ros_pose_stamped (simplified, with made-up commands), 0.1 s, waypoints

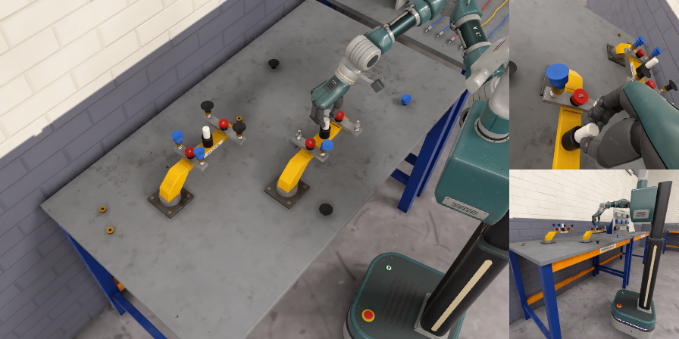R 455 -49 1025, -2 3 -100, 56 83 1, 11, tips 16 33 124, 23 60 126, 7 58 125, -10 43 56, -22 42 51. Base. Camera 151 895 2155, 29 -50 -82, -88 -48 -2
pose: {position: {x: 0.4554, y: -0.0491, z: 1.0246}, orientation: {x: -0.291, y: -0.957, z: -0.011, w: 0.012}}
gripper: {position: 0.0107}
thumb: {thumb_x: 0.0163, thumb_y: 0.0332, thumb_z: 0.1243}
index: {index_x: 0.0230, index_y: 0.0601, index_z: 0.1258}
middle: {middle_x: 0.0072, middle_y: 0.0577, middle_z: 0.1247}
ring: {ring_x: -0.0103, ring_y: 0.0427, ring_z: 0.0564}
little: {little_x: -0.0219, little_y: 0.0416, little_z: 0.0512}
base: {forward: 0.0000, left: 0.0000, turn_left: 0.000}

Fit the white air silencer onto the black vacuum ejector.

pose: {position: {x: 0.4544, y: -0.0474, z: 1.0286}, orientation: {x: -0.290, y: -0.957, z: -0.011, w: 0.013}}
gripper: {position: 0.0000}
thumb: {thumb_x: 0.0197, thumb_y: 0.0677, thumb_z: 0.1083}
index: {index_x: 0.0200, index_y: 0.0411, index_z: 0.1178}
middle: {middle_x: 0.0056, middle_y: 0.0432, middle_z: 0.1167}
ring: {ring_x: -0.0098, ring_y: 0.0417, ring_z: 0.0562}
little: {little_x: -0.0214, little_y: 0.0413, little_z: 0.0514}
base: {forward: 0.0005, left: 0.0000, turn_left: 0.000}
